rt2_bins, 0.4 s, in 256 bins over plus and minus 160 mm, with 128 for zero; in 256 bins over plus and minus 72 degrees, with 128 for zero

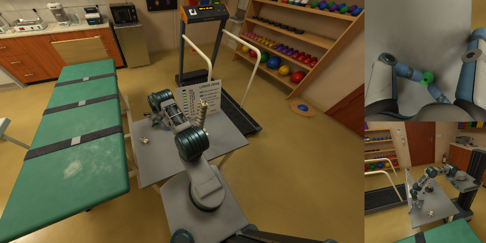R 702 81 -8, -1 -1 -100, 52 -85 0, 21, tips 0 -19 126, 124 0 138, 0 20 126, -125 0 137. Base. Head -22 52. Camera 10 135 855, 58 -23 -78, -37 -93 0

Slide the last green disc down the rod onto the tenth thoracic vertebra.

0 128 128 128 128 128 128 227 128 128 128 127 128 129 128 128 128 129 128 129 128 128 128 128 128
